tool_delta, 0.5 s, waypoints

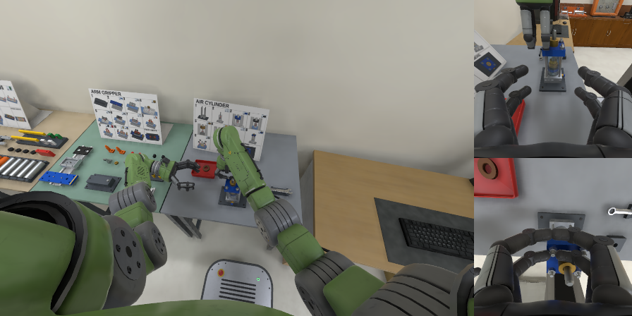R -36 694 403, 0 100 0, 100 0 -7, 0, tips 18 -7 130, 18 5 130, -18 11 131, -18 -12 131. L -192 683 387, 96 26 -14, -14 0 -99, 72, tips 18 44 147, 18 -44 147, -18 -43 147, -18 44 146. Base. Camera 843, 0 81 59, 100 0 0

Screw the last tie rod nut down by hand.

R501501501500500500516t500491501i500511500m500505500r500496500 L500500500500500500499t500500500i500500500m500500500r500500501 B500500500
